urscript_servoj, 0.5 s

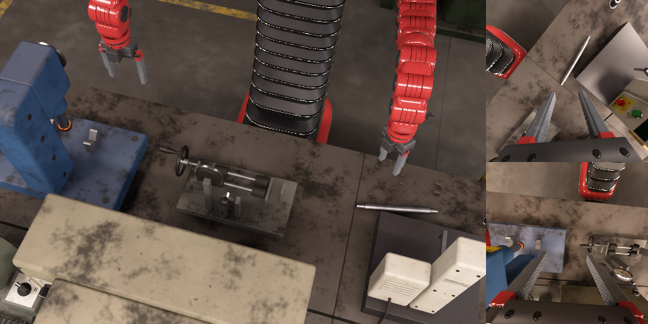R joints 60 36 -26 4 17 -39 -1, 643 -345 1217, 0 0 -100, 0 100 0, 80. L joints 72 33 -33 2 3 -32 -47, 638 392 1092, 5 7 -100, 67 73 9, 46. Torso joints 817. Camera 1424 194 2312, -48 -13 -87, -28 96 1
servoj([1.0396, 0.6342, -0.4504, 0.0741, 0.2947, -0.6858, -0.0242]) # right
rq_move(0) # right
servoj([1.2538, 0.5675, -0.5840, 0.0293, 0.0512, -0.5609, -0.8210]) # left
rq_move(108) # left
set_torso([0.817])

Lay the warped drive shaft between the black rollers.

servoj([1.0364, 0.6354, -0.4489, 0.0724, 0.2961, -0.6848, -0.0257]) # right
servoj([1.1984, 0.5179, -0.4690, -0.0687, -0.0818, -0.3759, -1.5541]) # left
rq_move(124) # left
